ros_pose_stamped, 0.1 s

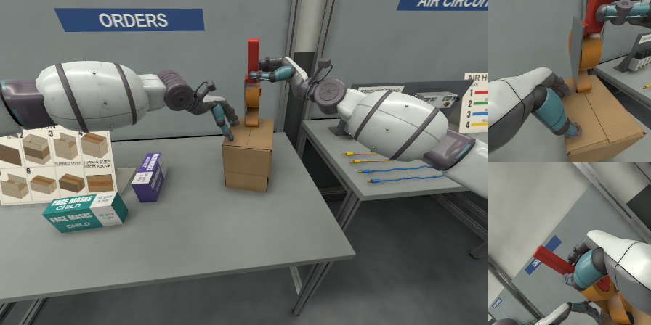R 911 -39 420, 14 99 -7, 95 -12 28, 16, tips 22 40 153, 30 76 154, 6 77 154. L 873 44 233, 0 -50 -86, -99 12 -7, 83, tips 22 -9 154, 30 -110 156, 6 -115 154. Base. Head 0 38. Camera 237 0 568, 79 0 -61, 0 -100 0
right_pose: {position: {x: 0.9105, y: -0.0387, z: 0.4198}, orientation: {x: -0.479, y: -0.554, z: -0.573, w: 0.368}}
right_gripper: {position: 0.0159}
right_thumb: {thumb_x: 0.0219, thumb_y: 0.0404, thumb_z: 0.1532}
right_index: {index_x: 0.0296, index_y: 0.0765, index_z: 0.1537}
right_middle: {middle_x: 0.0056, middle_y: 0.0770, middle_z: 0.1537}
left_pose: {position: {x: 0.8731, y: 0.0441, z: 0.2329}, orientation: {x: 0.634, y: -0.728, z: 0.197, w: 0.172}}
left_gripper: {position: 0.0831}
left_thumb: {thumb_x: 0.0223, thumb_y: -0.0092, thumb_z: 0.1544}
left_index: {index_x: 0.0298, index_y: -0.1103, index_z: 0.1557}
left_middle: {middle_x: 0.0059, middle_y: -0.1151, middle_z: 0.1544}
base: {forward: 0.0000, left: 0.0000, turn_left: 0.000}
head: {pan: -0.002, tilt: 0.663}

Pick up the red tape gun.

right_pose: {position: {x: 0.9051, y: -0.0372, z: 0.4188}, orientation: {x: -0.479, y: -0.554, z: -0.573, w: 0.368}}
right_gripper: {position: 0.0012}
right_thumb: {thumb_x: 0.0232, thumb_y: 0.0674, thumb_z: 0.1432}
right_index: {index_x: 0.0292, index_y: 0.0595, index_z: 0.1479}
right_middle: {middle_x: 0.0061, middle_y: 0.0676, middle_z: 0.1501}
left_pose: {position: {x: 0.8737, y: 0.0439, z: 0.2310}, orientation: {x: 0.634, y: -0.727, z: 0.197, w: 0.173}}
left_gripper: {position: 0.0868}
left_thumb: {thumb_x: 0.0214, thumb_y: -0.0057, thumb_z: 0.1544}
left_index: {index_x: 0.0298, index_y: -0.1133, index_z: 0.1557}
left_middle: {middle_x: 0.0059, middle_y: -0.1161, middle_z: 0.1544}
head: {pan: 0.000, tilt: 0.663}
